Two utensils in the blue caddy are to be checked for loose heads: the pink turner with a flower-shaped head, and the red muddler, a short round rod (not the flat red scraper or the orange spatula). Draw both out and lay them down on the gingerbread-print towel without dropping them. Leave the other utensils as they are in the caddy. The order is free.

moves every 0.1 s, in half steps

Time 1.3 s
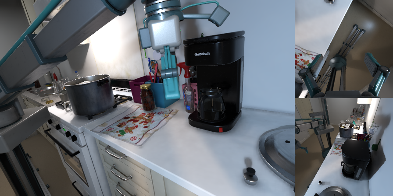C519 R507523335504600503482503402096e483473344

R500500500500500500460
R500498521503496499460
R500496555505488498460
R499492586508482498500
R499492599510478498460
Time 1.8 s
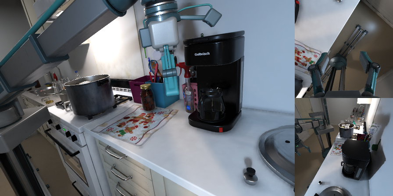C519 R507522344504600506489506401070e482473349

R499490604510478498460
R499490604511478497466
R498490606511478497500
R498490606511478497500
R500490606512478495500
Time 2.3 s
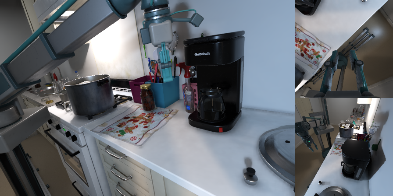C519 R506520367505599514506514401029e481472365

R500490606512478495500
R499490608512480495500
R499488608512480495500
R499486608510480494500
R498486610511478492500
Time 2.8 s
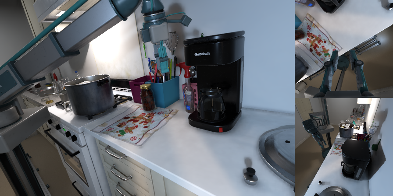C519 R506518390506597523522521405029e480471381

R498484610513478493500
R497484612513478493500
R499484613512480495500
R497484612512480495500
R498482614512480495500
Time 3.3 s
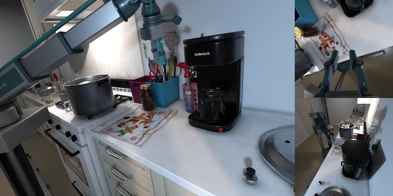C519 R506514414506595532538527411029e479469398

R496482614512478495500
R496480614510478494500
R497480616511480492500
R497480616511480492500
R497480616511480492500
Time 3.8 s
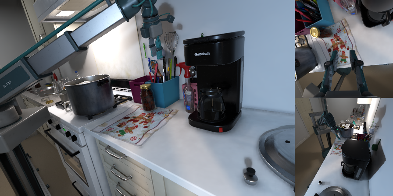C519 R505510439505592540552531421029e479467416

R496482618511480492500
R496482618512480490500
R495484620512480490500
R497486621510480490500
R498490622510480490500
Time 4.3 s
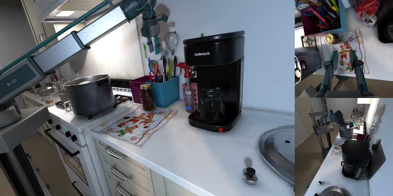C519 R505507464505588547566533432029e479465435

R497492623511480488500
R497496623512480486500
R497504623510478485500
R498516622511476483500
R500532623511476483500
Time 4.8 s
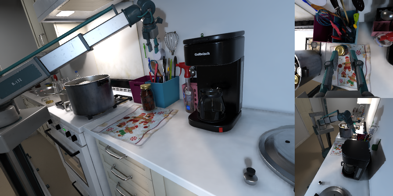C519 R505508491506584554579529446029e478468454

R500546614512474482500
R501558600514470482500
R501550571512474486500
R500532538
hold
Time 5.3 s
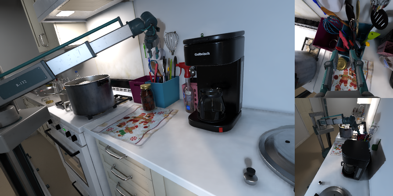C519 R505517508504579561590524463029e479479467

R499502502
hold
hold
R507514508502486501500
R515526519504472500500
R522538527506460501500
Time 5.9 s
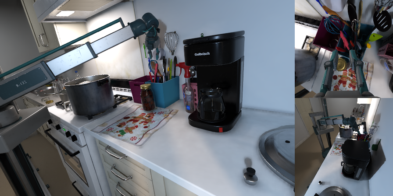C519 R506519509500578563592525469029e482481468

R521540529506458501500
R518540530506460501500
R513542532505466503500
R504544534504478502500
R496544537502488501500
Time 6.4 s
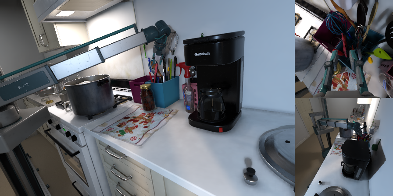C519 R509528516482575563596527496029e496490474

R490540536
R491534529
R495524518
R498512508
hold
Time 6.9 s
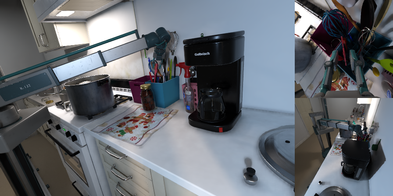C519 R508534521481575563596527498029e495496479

R499500502500500500471
R500500500
hold
hold
hold
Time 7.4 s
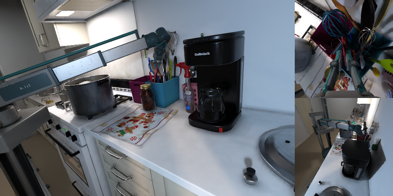C519 R508534521481575563596527498003e495496479

hold
hold
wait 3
R503480499501500498500
R504458500500500496500
R505434498501500494500
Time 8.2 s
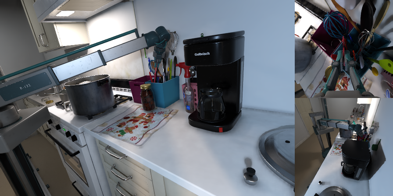C519 R508532521481575563597526498002e495493479

R505422498504498493500
R506408497505498491500
R507398495506498492500
R506386492506498489500
R507380488507496488500
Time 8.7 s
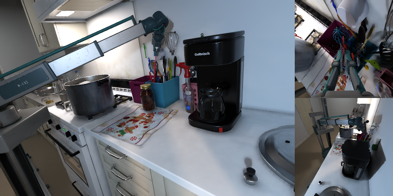C519 R509512520485574565598520500002e495476477

R505376482508494486500
R501378473506492485500
R488386455502488483500
R477400442499486481500
R480434453499488486500
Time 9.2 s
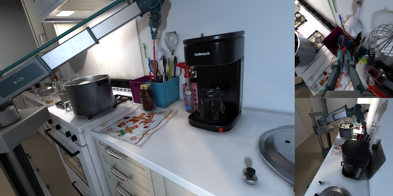C519 R508487513490574566599508507002e492454470

R487468473
hold
hold
R480488465500486484500
R460480426499474468500
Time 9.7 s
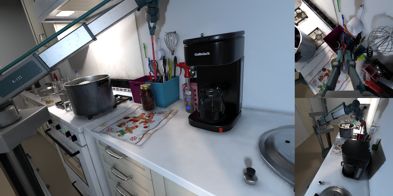C519 R506482509490575566599503512002e489450467

R445490400500462450500
R440510395502458442500
R441540403503456440500
R440560409502456442500
R439574415502458445500
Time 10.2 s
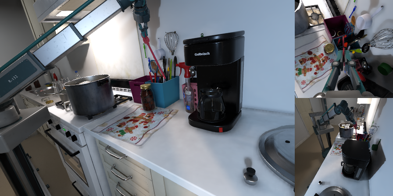C519 R494486488502576565585464539002e470453448

R439582420501458448500
R439590424500460453500
R439592427500460454500
R441594428499462456500
R444598431498462458500
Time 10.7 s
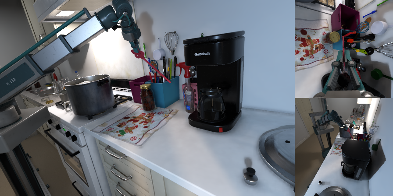C519 R481505471509573568551438560002e452472433

R448600431495464459500
R453602432495466459500
R459604433495468459500
R462606435495470459500
R466608436493472458500
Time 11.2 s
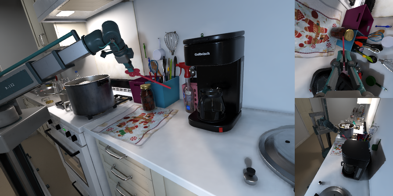C519 R471527457515571569514430570002e439493420

R470608437493472458500
R471610439492474460500
R475612441492474460500
R476614444491476461500
R478614447492476464500
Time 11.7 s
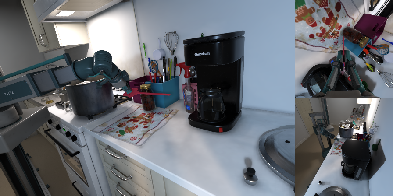C519 R465551444523569569479434572002e428515409

R479616450491478466500
R481616456492480468500
R481612463493484471500
R486606472493488478500
R489596483496492486500
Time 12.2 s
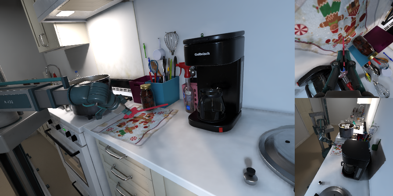C519 R461576435529566569455445571002e420537402

R495584493
R499566497
R500548500
R500526500
R500514500499500502514
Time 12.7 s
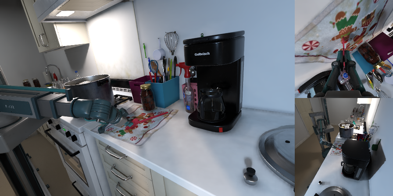C519 R460589434529566569452447570002e420548401

R504510497499500502508
R508514498499500502521
R511516497
R511516497500500500516
R513516498
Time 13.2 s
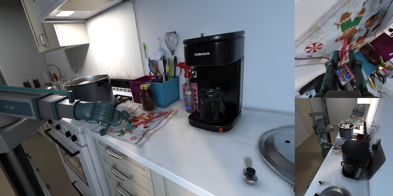C519 R462592434529566569452447570031e422550400

R513516498500500500515
R512514495
R511508492498500499515
R510502490
R509498491
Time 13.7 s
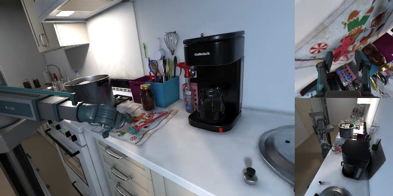C519 R464594432529566569452448570056e424552399

R506498494
hold
hold
hold
hold
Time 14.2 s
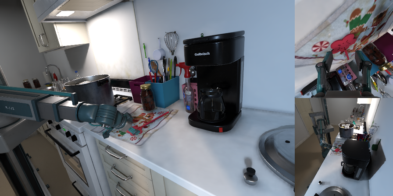C519 R465594432529567569452448571056e425552399

R512474520504510514500
R525450543508520527500
R537434570509528539500
R542432586510532544473
R543428589510534544500
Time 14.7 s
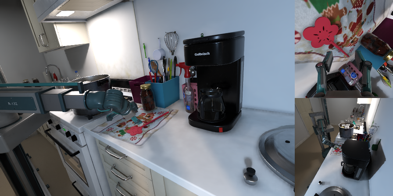C519 R471583443525569568478436573056e431543407

R543422589510534544500
R544418587510536544500
R544418587509536546500
R543418589509536546500
R543418589509536546500
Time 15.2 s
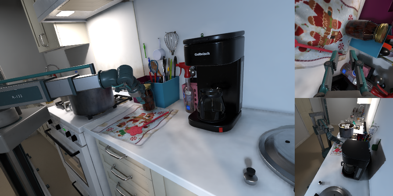C519 R481566462519572567520431569029e444527423

R545420590509538546500
R545422590509538546500
R544422592507540547500
R543422593507540547500
R543424593506540548500
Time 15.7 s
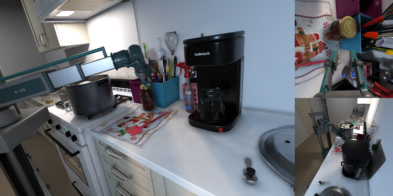C519 R490549482513574566560441554029e457512440

R543428593506542548500
R542430595503544549500
R542436600502546551500
R541442601501548553500
R539454600500550555500
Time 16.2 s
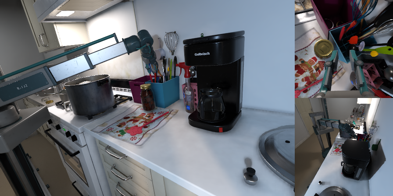C519 R499535503506577564592470527029e471497459

R535470600499550556500
R527488598498550555500
R518514589498550554500
R510532578500548550500
R505530550502534535500
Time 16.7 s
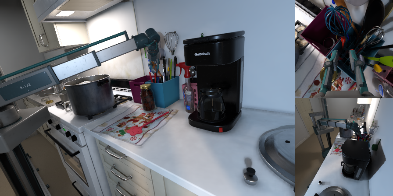C519 R504536522498578563599509492029e481495478

R500518525
R499506506
hold
hold
R500518516498500499500
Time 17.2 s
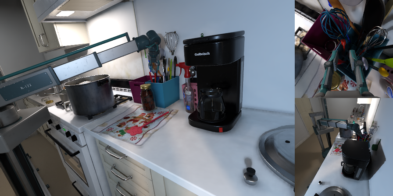C519 R504537524497577563598514487029e482497481

R498536533
R497550544499500497500
R497550544
R498546538
R498542533
